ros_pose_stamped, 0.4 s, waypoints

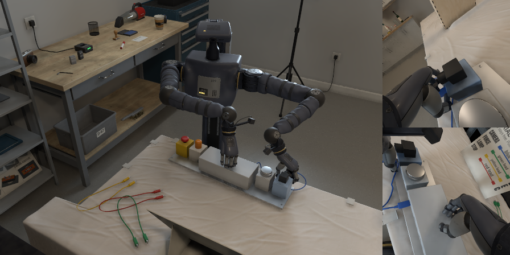R 512 202 106, -24 -8 -97, 91 33 -25, 23, tips 15 28 125, 21 66 125, 4 65 125, -12 66 122, -28 68 109. L 504 453 37, 12 -4 -99, -28 -96 0, 10, tips 16 -29 107, 19 -64 109, 7 -45 63, -10 -43 56, -22 -42 51. Base. Camera 1715 354 1081, -80 -23 -55, -27 96 0
right_pose: {position: {x: 0.5120, y: 0.2020, z: 0.1061}, orientation: {x: -0.568, y: -0.813, z: 0.102, w: 0.075}}
right_gripper: {position: 0.0228}
right_thumb: {thumb_x: 0.0149, thumb_y: 0.0281, thumb_z: 0.1245}
right_index: {index_x: 0.0212, index_y: 0.0664, index_z: 0.1254}
right_middle: {middle_x: 0.0041, middle_y: 0.0654, middle_z: 0.1250}
right_ring: {ring_x: -0.0124, ring_y: 0.0662, ring_z: 0.1217}
right_little: {little_x: -0.0276, little_y: 0.0682, little_z: 0.1093}
left_pose: {position: {x: 0.5041, y: 0.4530, z: 0.0366}, orientation: {x: 0.988, y: -0.140, z: 0.063, w: 0.010}}
left_gripper: {position: 0.0100}
left_thumb: {thumb_x: 0.0161, thumb_y: -0.0294, thumb_z: 0.1066}
left_index: {index_x: 0.0186, index_y: -0.0638, index_z: 0.1095}
left_middle: {middle_x: 0.0066, middle_y: -0.0451, middle_z: 0.0630}
left_ring: {ring_x: -0.0101, ring_y: -0.0432, ring_z: 0.0558}
left_little: {little_x: -0.0218, little_y: -0.0416, little_z: 0.0513}
base: {forward: 0.0000, left: 0.0000, turn_left: 0.000}

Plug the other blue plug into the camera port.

right_pose: {position: {x: 0.5130, y: 0.2012, z: 0.1019}, orientation: {x: -0.569, y: -0.812, z: 0.106, w: 0.075}}
right_gripper: {position: 0.0277}
right_thumb: {thumb_x: 0.0151, thumb_y: 0.0281, thumb_z: 0.1245}
right_index: {index_x: 0.0212, index_y: 0.0754, index_z: 0.1275}
right_middle: {middle_x: 0.0041, middle_y: 0.0656, middle_z: 0.1255}
right_ring: {ring_x: -0.0125, ring_y: 0.0662, ring_z: 0.1218}
right_little: {little_x: -0.0276, little_y: 0.0686, little_z: 0.1092}
left_pose: {position: {x: 0.4980, y: 0.4544, z: 0.0337}, orientation: {x: 0.988, y: -0.132, z: 0.060, w: 0.048}}
left_gripper: {position: 0.0149}
left_thumb: {thumb_x: 0.0171, thumb_y: -0.0265, thumb_z: 0.1067}
left_index: {index_x: 0.0173, index_y: -0.0671, index_z: 0.1081}
left_middle: {middle_x: 0.0066, middle_y: -0.0445, middle_z: 0.0713}
left_ring: {ring_x: -0.0100, ring_y: -0.0412, ring_z: 0.0629}
left_little: {little_x: -0.0213, little_y: -0.0401, little_z: 0.0558}
base: {forward: 0.0001, left: 0.0000, turn_left: -0.001}
